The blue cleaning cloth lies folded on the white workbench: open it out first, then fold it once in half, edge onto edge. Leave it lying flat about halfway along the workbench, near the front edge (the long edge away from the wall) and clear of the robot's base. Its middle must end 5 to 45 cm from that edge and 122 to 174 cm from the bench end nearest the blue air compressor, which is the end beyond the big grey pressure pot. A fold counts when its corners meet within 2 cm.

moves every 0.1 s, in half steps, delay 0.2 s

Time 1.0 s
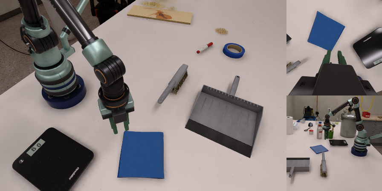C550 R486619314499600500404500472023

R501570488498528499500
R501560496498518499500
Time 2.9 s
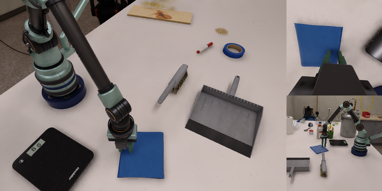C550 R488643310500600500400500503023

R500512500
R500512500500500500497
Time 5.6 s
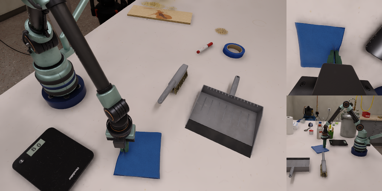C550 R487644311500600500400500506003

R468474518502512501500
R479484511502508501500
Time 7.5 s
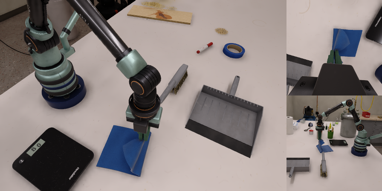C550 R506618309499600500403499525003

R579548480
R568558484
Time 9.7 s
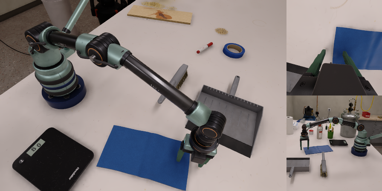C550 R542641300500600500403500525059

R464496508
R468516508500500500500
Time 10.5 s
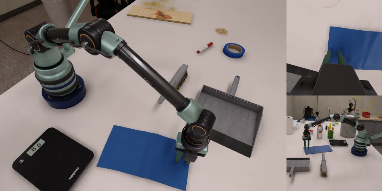C550 R536642301500600500403500525022

R503500500
R504504498
R507506498
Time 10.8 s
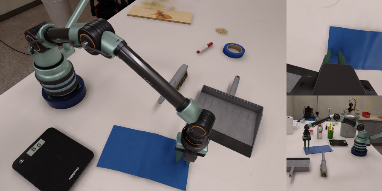C550 R536642301500600500403500525022

R507508498
R504510498
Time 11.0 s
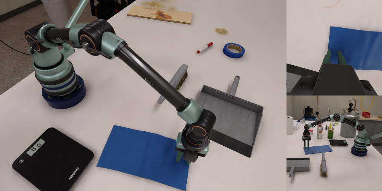C550 R536643301500600500403500525022

R501512498
R501512498
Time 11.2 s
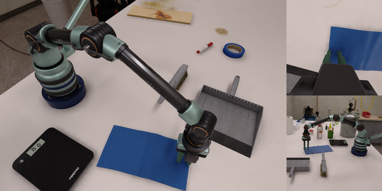C550 R537643301500600500403500525022

R501512498
R500512500
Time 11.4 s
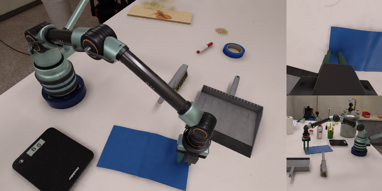C550 R537645301500600500403500525022

R499512502
R499512502
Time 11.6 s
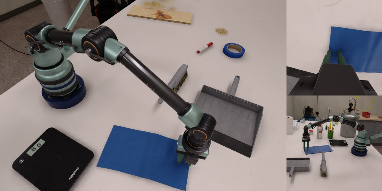C550 R537646301500600500403500525022

R500500500
hold
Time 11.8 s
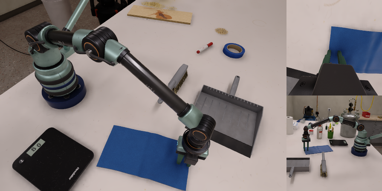C550 R537647301500600500403500525022

hold
hold
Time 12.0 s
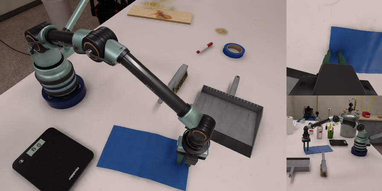C550 R537646301500600500403500525022

hold
hold
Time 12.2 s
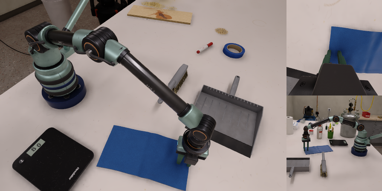C550 R537647301500600500403500525022

R499500502500500500490
R499502502500500500490
R500504500
R500504500500500500503
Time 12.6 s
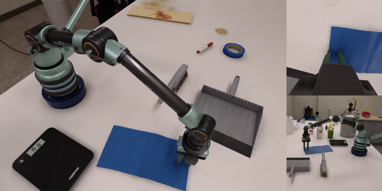C550 R537646301500600500403500525022

R500504500500500500496
hold
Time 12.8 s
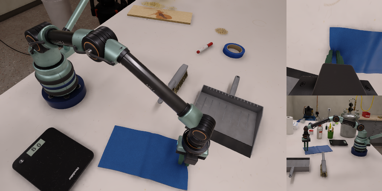C550 R537647301500600500403500525012

hold
hold
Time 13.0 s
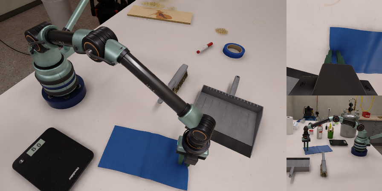C550 R537647301500600500403500525015

R499506502500500500495
hold
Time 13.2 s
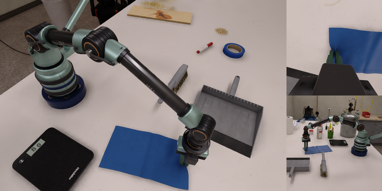C550 R537647301500600500403500525006

R497504500
hold
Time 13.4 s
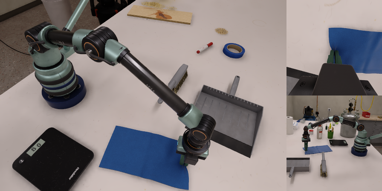C550 R537647301500600500403500525003

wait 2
R496490502
R489478504
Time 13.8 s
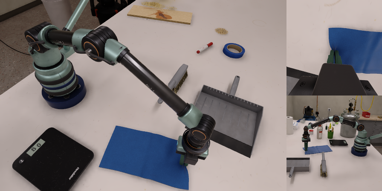C550 R537647301501600500403501524003

R478452506
R465434509
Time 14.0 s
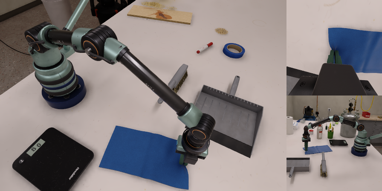C550 R537645301500600500403500524003

R446430514
R427436520
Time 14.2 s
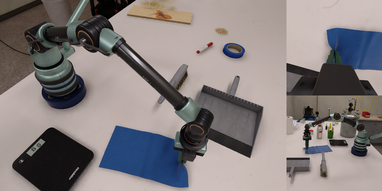C550 R534640301501600500403501524003

R416452524
R409466523
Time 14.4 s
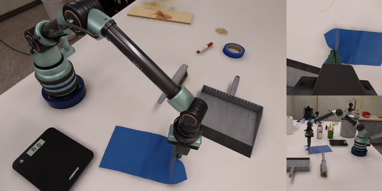C550 R530634303501600499403501524003

R405480525
R402492526
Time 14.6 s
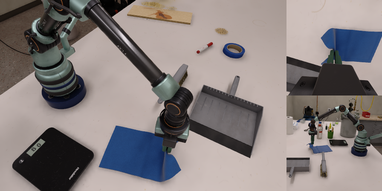C550 R519628306501600499403501524003

R402506526
R405518525
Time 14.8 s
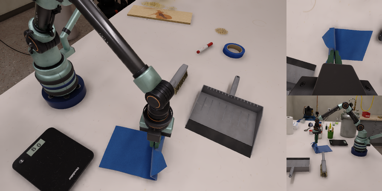C550 R509626308501600499403501524003

R409534523
R421546520
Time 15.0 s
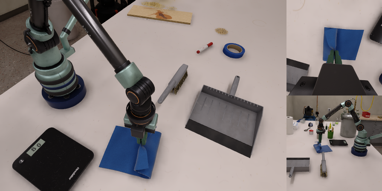C550 R499627311501600499403501524003

R439552516
R457554513
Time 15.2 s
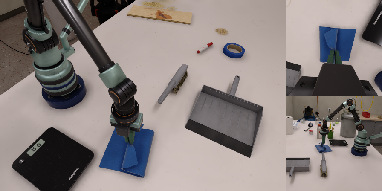C550 R492630313501600499403501524003

R474546508
R485534503500500500527
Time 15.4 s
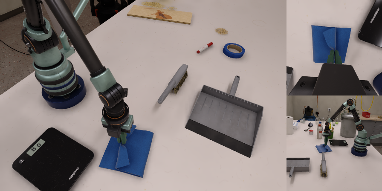C550 R485635315500600500403501524003

R492518501
hold
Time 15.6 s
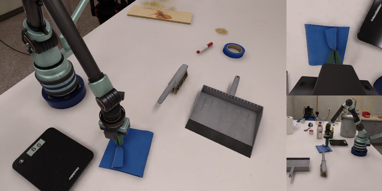C550 R482641316500600500403500525003

hold
R500500500500500500526
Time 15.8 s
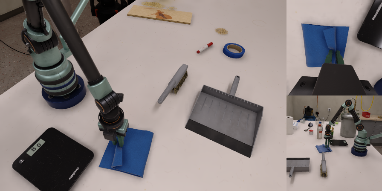C550 R481643316500600500403500524013

R500502500
R499504502500500500503
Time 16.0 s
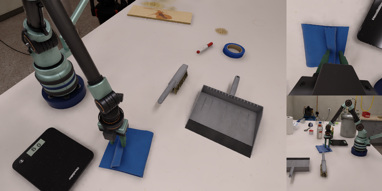C550 R481643316500600500403500524046

R490504503
R478504506500500500495
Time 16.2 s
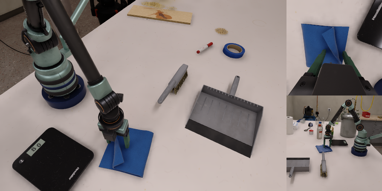C550 R481643316500600500403500524059

R460504510
R450504512500500500490
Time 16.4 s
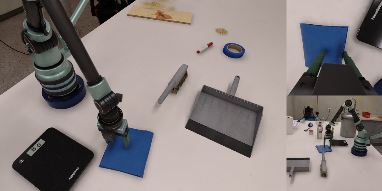C550 R480643316500600500403500524059

R451504511
R461506511502500501495
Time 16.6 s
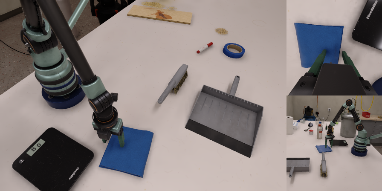C550 R475644317500600500403500524049

R472508506
R482510504
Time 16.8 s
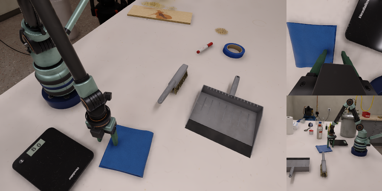C550 R470644318500600500403500524044

R489508504
R496504502
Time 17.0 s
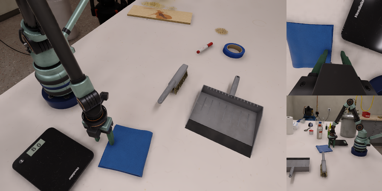C550 R468645319500600500403500524044

R499496502500500500500
R499486502
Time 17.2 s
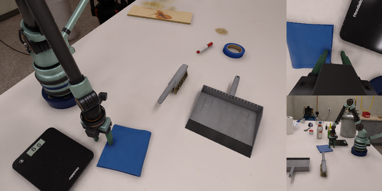C550 R467645319500600500403500524044

R502470501
R509456502500500500512
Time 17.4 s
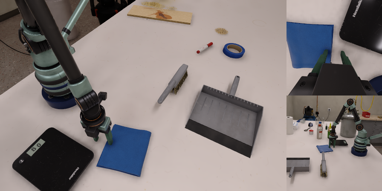C550 R467645319500600500403500524044

R533458510
R559470518500500500525
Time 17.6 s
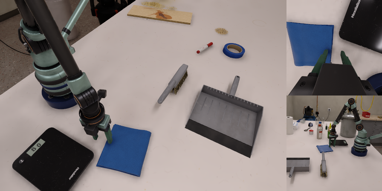C550 R467641319500600500403500524044

R579482523
R585490525500500500509
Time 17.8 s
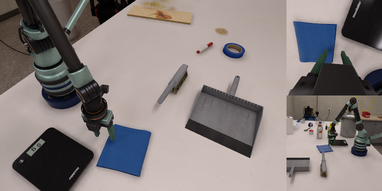C550 R471637321500600500403500524062

R580498524
R567504521
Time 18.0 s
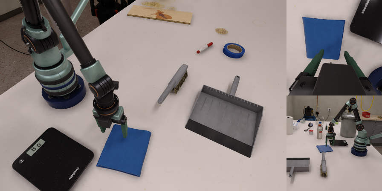C550 R480635323500600500403500524078

R545520514
R524534505
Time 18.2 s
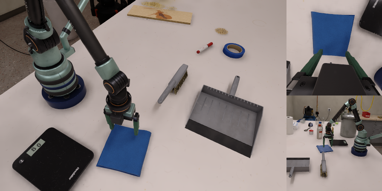C550 R488635325500600500403500524078

R509534502
R503522500
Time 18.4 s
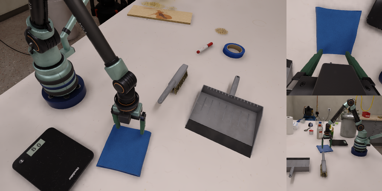C550 R492638327500600500403500524078

R500510500
hold
